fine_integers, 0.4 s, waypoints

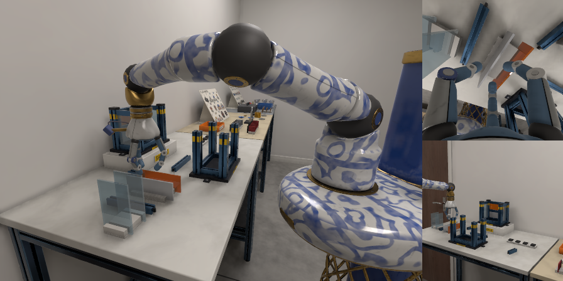R 560 -190 102, 0 0 -100, -50 -86 0, 44, tips 0 -30 147, 26 15 146, -26 15 147. Base. Camera 495 427 355, -20 -94 -28, -98 21 1
56044,-18997,10174,-30333,8177,21,4431,0,-3005,14673,2600,1501,14639,-2645,1497,14711,0,0,0

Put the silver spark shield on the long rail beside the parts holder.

55527,-19137,7862,-30335,8159,17,3448,0,-2405,14473,2000,1101,14439,-1845,1097,14411,4,21,0
